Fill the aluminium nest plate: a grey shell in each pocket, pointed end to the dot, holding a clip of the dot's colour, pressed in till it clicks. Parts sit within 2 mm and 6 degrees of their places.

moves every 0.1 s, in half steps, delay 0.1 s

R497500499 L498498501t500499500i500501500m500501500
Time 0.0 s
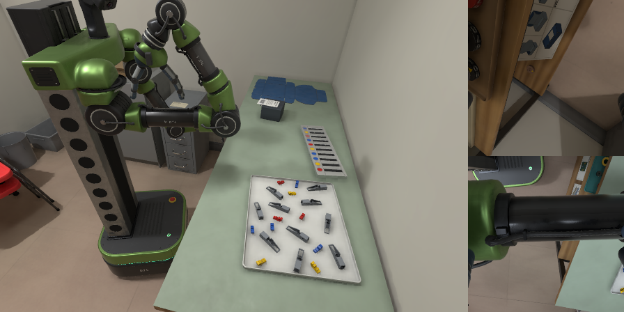C538 R445579429500600500599500512126t500425646i512574647m488574647e498601433 L508727597543588522411545493126t500575645i512426647m488426647e422683552

R499500509500494504500 L497496503503496497500t500491500i500509500m500509500
R501502523498484510500 L493494509508488492500t500488500i500512500m500512500
R502506547495470524500 L483486520513472484500t500492500i500506500m500506500
R502514571489454541500 L469478530518456475500t500492502i500505501m500505501
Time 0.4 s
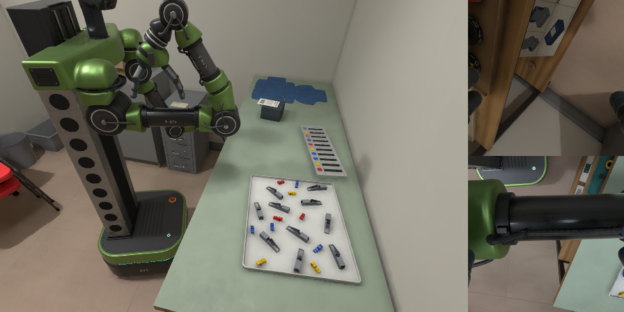C538 R446579431496600499598504517126t500425646i512574647m488574647e498602436 L507727598544586526412547491112t500565646i512436647m488436647e421684551

R496524582485448561500 L455466538521442472500t500497500i500503500m500503500
R490534578475450574500 L445456539520432470500t500492501i500507501m500507501
R486540560468460583500 L440444538518426471500t500483501i500513501m500513501
R487546540461470588500 L441434536515424470500t500499500i500502500m500502500
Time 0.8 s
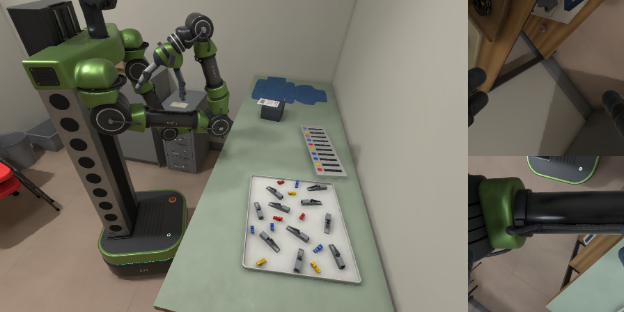C538 R444583444464592483582540541126t500425646i512574647m488574647e489620461 L500721605544575550428562470100t500558647i512441648m488441648e413686548

R488548523458482590500 L447428533515424468500t500507499i500496499m500496499
R489550511453490589500 L452424531514426466500t500511498
R490548502451496588500 L459420531513426464500
R491546495451500588500 L462418527511426460500
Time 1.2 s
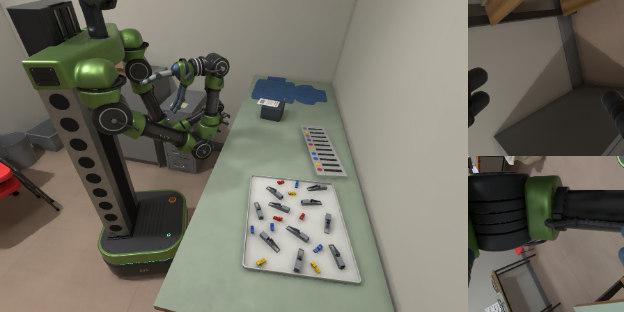C538 R442590448427554458544584532126t500425646i512574647m488574647e469652465 L491709612530563572460577450104t500561646i512440647m488440647e408688546

R494544492451502590500 L465416526509426459500
R498542490451504590500 L466418523508426457500
R500540489451506590500 L469418520506426458500
R502536490451506588500 L470420517505426456500
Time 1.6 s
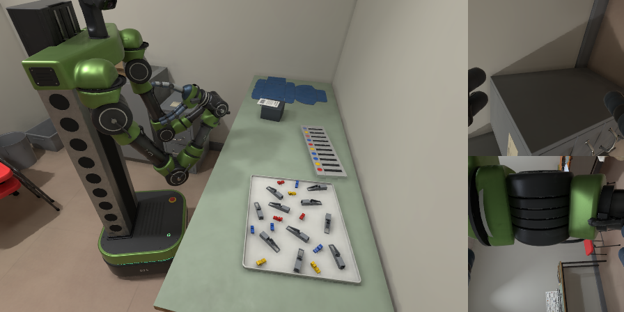C538 R441596447413497451494600504126t500425646i512574647m488574647e443678450 L485695616509554584502584446106t500562646i512439647m488439647e408687546

R508534492451506590500 L471420512505426456500
R514534496453504589500 L470422511506426454500
R520536500454504591500 L471424508506428452500
R526538504454504591500 L471426504506428452500
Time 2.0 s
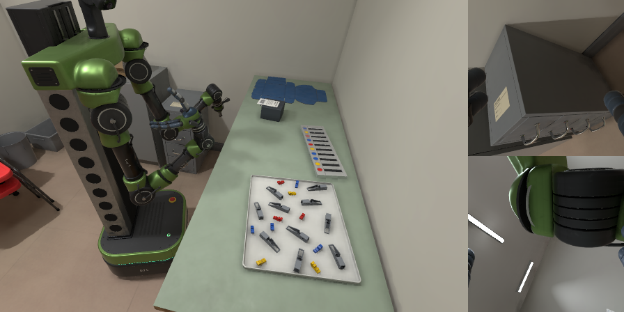C538 R443600446429441463445580478126t500425646i512574647m488574647e409689431 L479681619486552584545579459106t500562646i512439647m488439647e413686548

R532542508455502593500 L470428502505428450500
R538548512457502592500 L471432499505428450500
R545558518457500592500 L471434497507430449500
R551568524456498590500 L472436495507430449500
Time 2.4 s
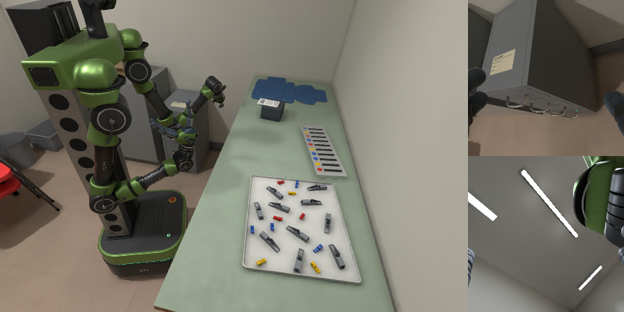C538 R450607448471405485413532463126t500425646i512574647m488574647e377685416 L474669619468557576578561488106t500562646i512439647m488439647e419684551

R558580530457496592500 L471436493508430447500
R562594533458496591500 L473438492508430447500
R561610535458496590500 L473442492510430446500
R559626538458496590500 L473442492510432446500
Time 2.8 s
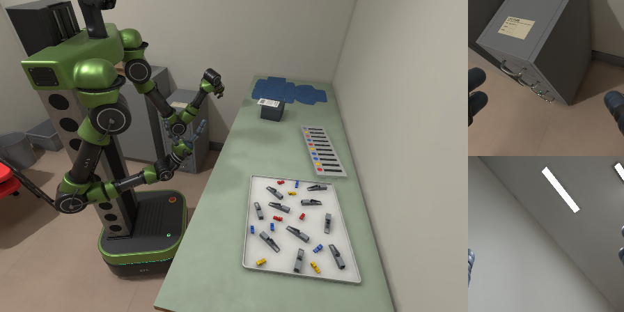C538 R461621454524404510412474461126t500425646i512574647m488574647e356673406 L469659618458565563591534525106t500562646i512439647m488439647e425682554

R557640537459496587500 L472444490512432445500
R550654535459494587500 L472444490512432445500
R541666526460496584500 L475450491512436447500
R531676517460498584500 L478454494512442451500
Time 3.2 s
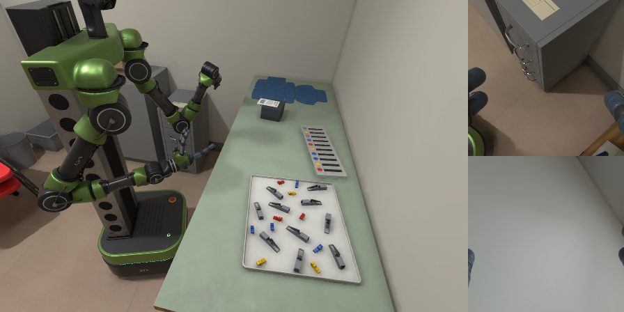C538 R472646461566432532439426471126t500425646i512574647m488574647e347665401 L465650616458576550579503561106t500562646i512439647m488439647e430679556

R518686507462500584500 L483464496511454460500
R506690498461502582500 L486474497510466472500
R489692485461504582500 L491484499506480484500
R476692473463504581500 L496492500503490492500
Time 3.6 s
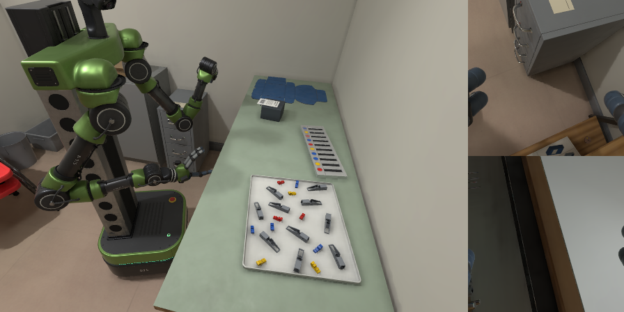C538 R476678462588479542481402491126t500425646i512574647m488574647e345664401 L462645615464582545559483579106t500562646i512439647m488439647e434677558

R458690463464506580500
R442684455467508581500
R423676446467508581500
R407666439469510581500
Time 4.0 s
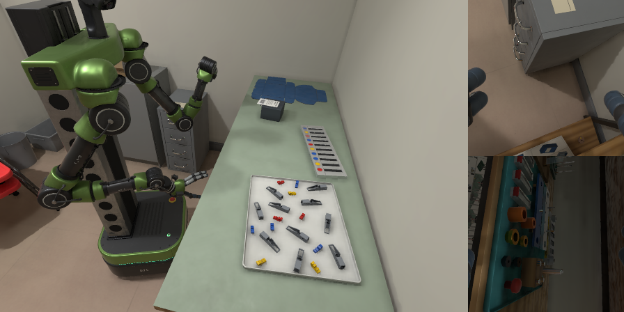C538 R469712456588529538527404511126t500425646i512574647m488574647e346665404 L462644615464582544556481580106t500562646i512439647m488439647e434676558

R391654433469512581500
R375640431472512582500
R359624429474514583500
R345608431474514583500
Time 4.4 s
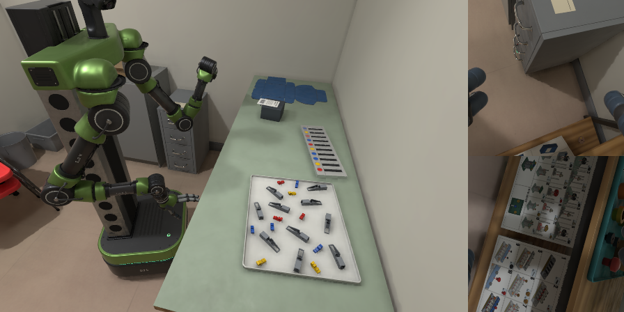C538 R450739444566571524568430523126t500425646i512574647m488574647e346666409 L462644615464582544556481580106t500562646i512439647m488439647e434676558

R341588437477514579500
R347568446480514571500
R374546458486512558500
R405530471490510543500
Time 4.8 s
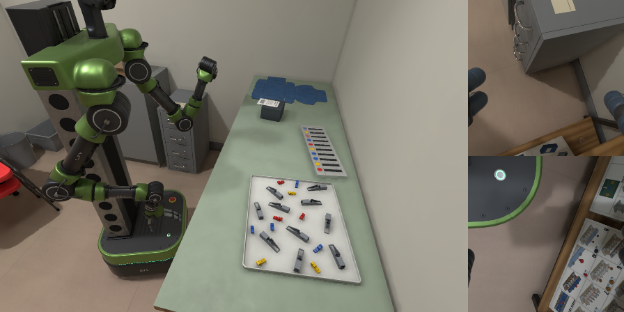C538 R423754434530595510592469523126t500425646i512574647m488574647e344666414 L462644615464582544556481580106t500562646i512439647m488439647e434676558

R443516483494506527500
hold
R490502498
R497500499499500503500
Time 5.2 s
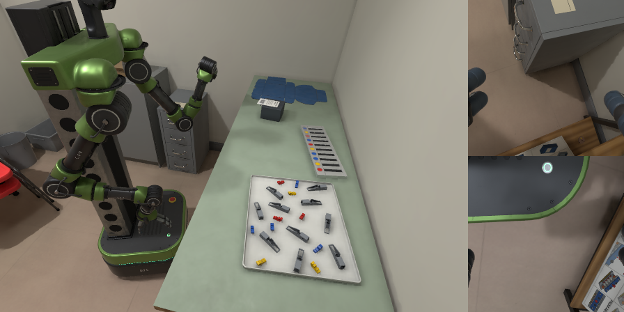C538 R413757431515599505597484520126t500425646i512574647m488574647e343666417 L462644615464582544556481580106t500562646i512439647m488439647e434676558

hold
hold
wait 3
L497498497
hold
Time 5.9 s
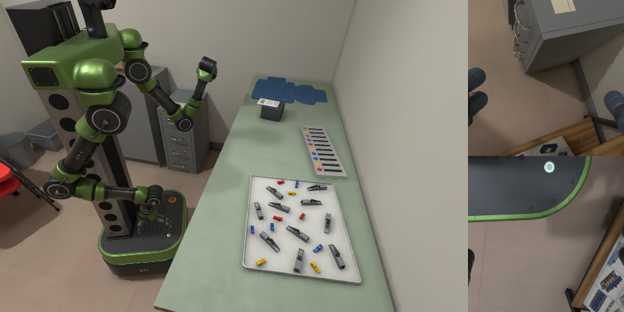C538 R413757431514599505597485520126t500425646i512574647m488574647e344667417 L462644615464582544556481580106t500562646i512439647m488439647e434676558

hold
L497498499
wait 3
R500494500e500494500 L500492500e501492502
R500484500e500484500 L500482500e501482502
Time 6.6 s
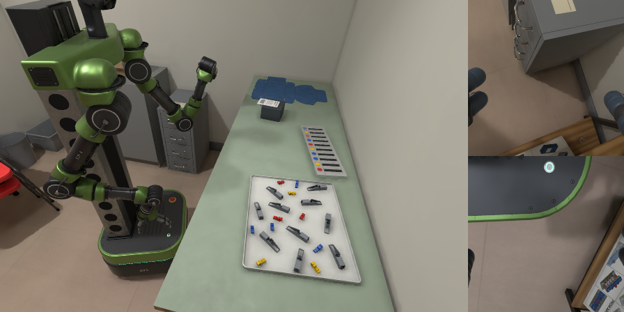C538 R413757431514599505597485520126t500425646i512574647m488574647e344667417 L462644615464582544556481580106t500562646i512439647m488439647e434677558

R500470500e500470500 L499468498e501470502
R499458498e500458500 L497456499e500458500
R497446499e498448501 L497444499e503448503
R497436499e496444500 L497434499e509440505
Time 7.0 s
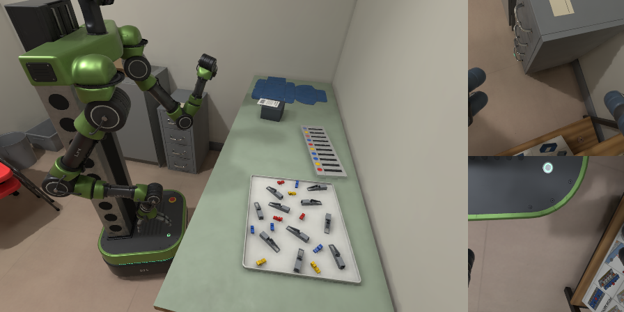C538 R413753431514599505597485520126t500425646i512574647m488574647e344663417 L462639615464582544556481580106t500562646i512439647m488439647e434672558

R498438501e497444499 L497438499e508442503
R500442500e499446498 L497442499e503444503
R500448500e500448500 L499446498e500446500
R500446500e500446500 L500446500e500446500
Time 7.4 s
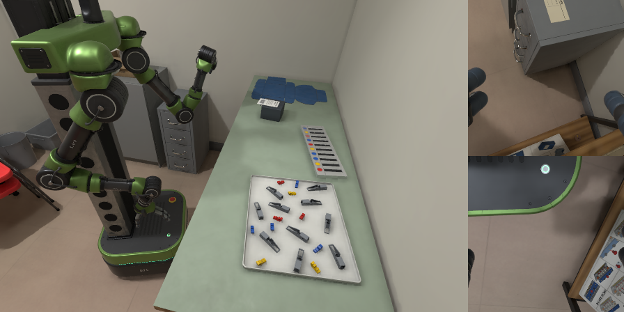C538 R413742431514599505597485520126t500425646i512574647m488574647e343653417 L462629615464582544556481580106t500562646i512439647m488439647e435663559

R499446498e500446500 L500444500e500446500
R499444498e500446500 L498444501e501446502
R499448498e500446500 L497446499e500448500
R498448501e500446500 L497446499e500448500
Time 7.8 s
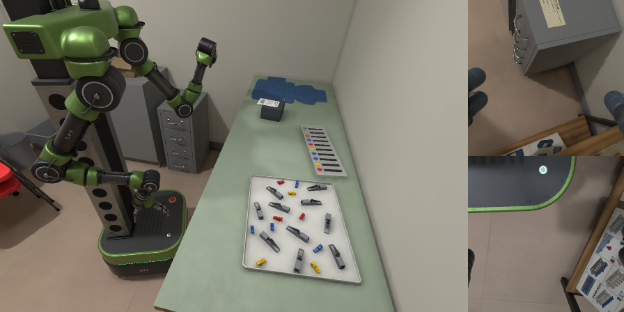C538 R413733431514599505597485520126t500425646i512574647m488574647e343644417 L462620615464582544556481580106t500562646i512439647m488439647e436653559

R498446501e500446500 L497446499e500446500
R500448500e500446500 L499448498e497448499
R499446498e500446500 L499446498e500446500
R499448498e500446500 L499446498e500446500
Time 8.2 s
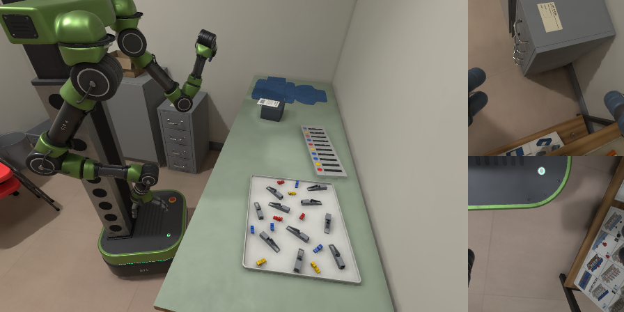C538 R413724431514599505597485520126t500425646i512574647m488574647e343635417 L462611615464582544556481580106t500562646i512439647m488439647e435644559

R500446500e500446500 L497446499e500446500
R498446501e500446500 L497444499e501446502
R498448501e500446500 L497446499e500446500
R497448499e500446500 L497446499e500446500
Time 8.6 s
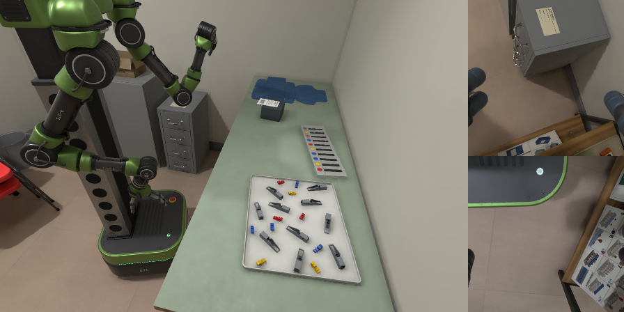C538 R413715431514599505597485520126t500425646i512574647m488574647e343626417 L462602615464582544556481580106t500562646i512439647m488439647e435635559

R499452498e502448499 L497452499e495450498
R499460498e504452500 L498460501e490454496
R500474500e504466500 L498472501e492468497
hold
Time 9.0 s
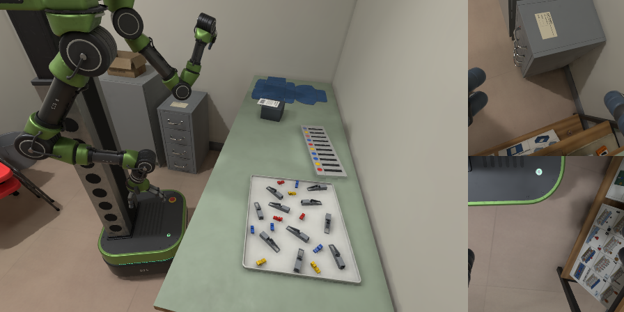C538 R413707431514599505597485520126t500425646i512574647m488574647e343617417 L462594615464582544556481580106t500562646i512439647m488439647e435627559

L499494498
hold
hold
hold
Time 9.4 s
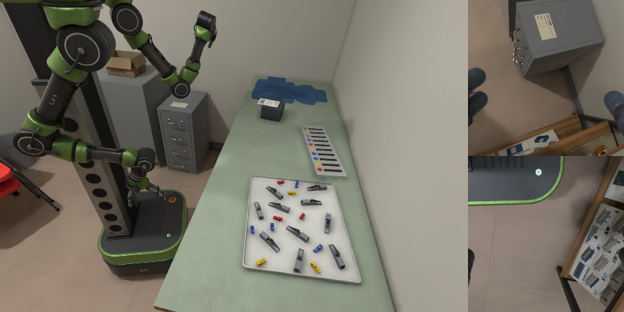C538 R413705431514599505597485520126t500425646i512574647m488574647e344615417 L462592615464582544556481580106t500562646i512439647m488439647e434625558

hold
B501500498
B502500492
B503499484
B505499477
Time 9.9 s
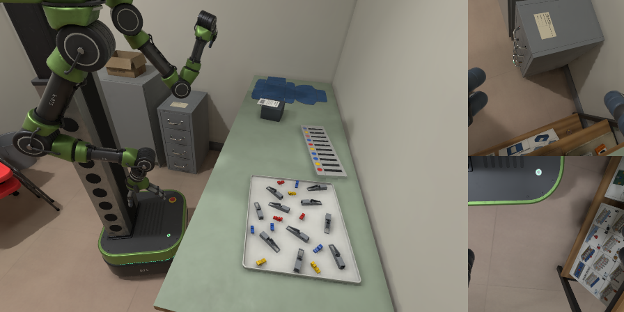C538 R413705431514599505597485519126t500425646i512574647m488574647e343615417 L463592614465582545557481580106t500562646i512439647m488439647e435625558

B507499470
B508499463
B509498456
B511498449
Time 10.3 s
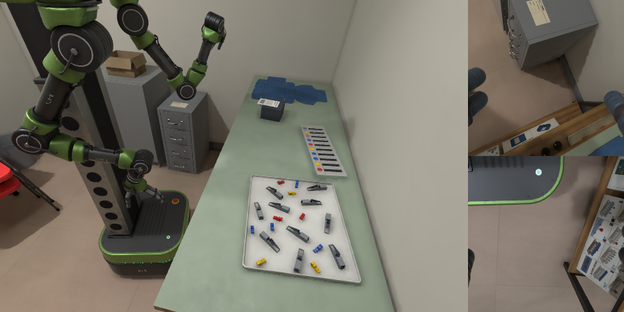C538 R411705427515599504598485511126t500425646i512574647m488574647e341615420 L478592606469582548564481575106t500562646i512439647m488439647e445625552

B512498443
B513498438
B514497434
B515497429
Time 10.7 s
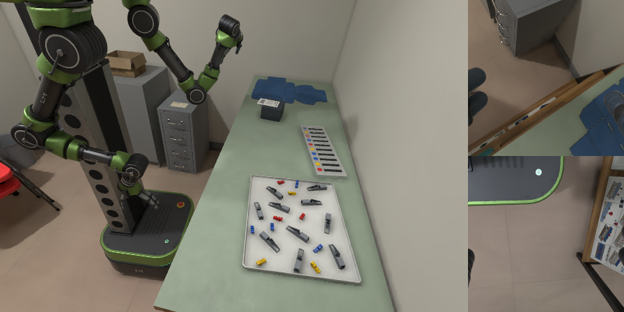C538 R407705422515599501599485494126t500425646i512574647m488574647e336615427 L502592587477582552575481563106t500562646i512439647m488439647e461625540

B516497425
B517497422
B517496420
B517496418
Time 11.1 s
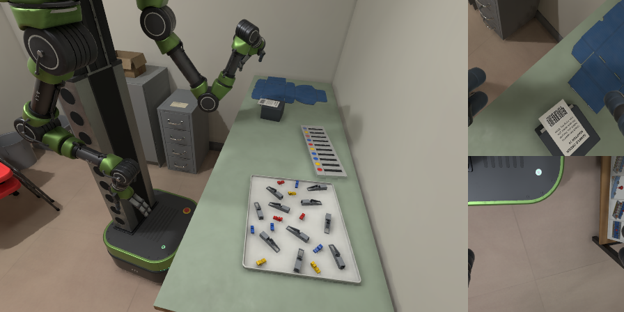C538 R400705416515599498595485473126t500425646i512574647m488574647e332615437 L530592556489582556588481545106t500562646i512439647m488439647e479625519

B518496416
B518496416
B518496416
B517497417
